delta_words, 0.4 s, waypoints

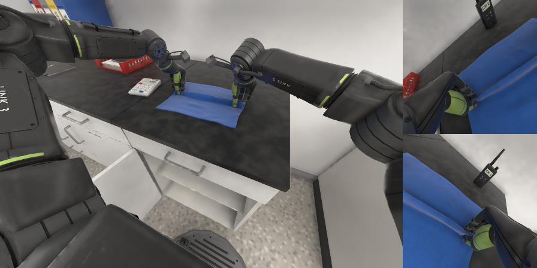R 140 297 475, -1 100 1, 39 -1 92, 1, tips 15 33 125, 24 48 125, 4 49 125, -12 47 121, -27 87 109. L -95 296 575, 0 100 -1, -39 0 -92, 2, tips 16 -34 125, 21 -51 126, 4 -51 126, -12 -47 122, -27 -49 110. Camera 1194, 0 71 70, 100 0 0

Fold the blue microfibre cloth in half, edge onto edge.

R up 11 away 1 tipaway 1 tipright 1 close 1t502526490i496487494m500493496r500500500l500498500 L up 10 away 1 tipaway 1 close 2t502473490i498514494m501507497r500499500l500500500
